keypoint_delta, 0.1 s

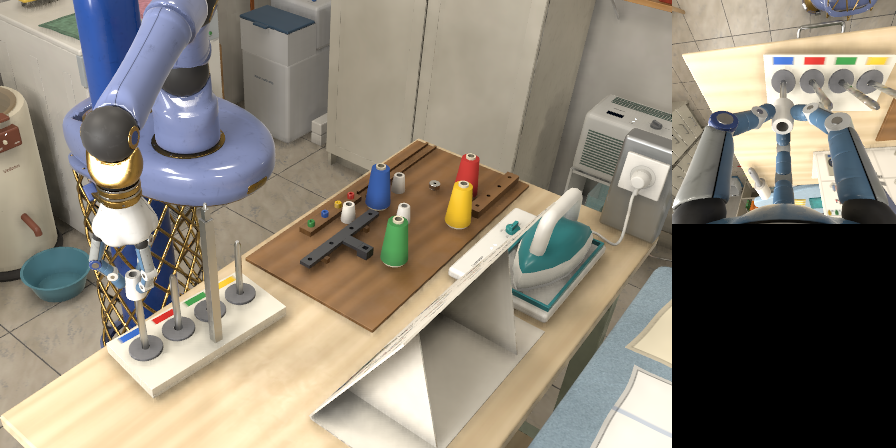R -281 738 848, 0 100 0, 97 0 26, 21, tips 0 -20 146, 15 9 146, -17 9 146. Base. Camera 916, 2 59 80, 100 -4 0

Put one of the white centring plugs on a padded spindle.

R500521500514500504486501496t500509496i490493495m510492495 B500500500
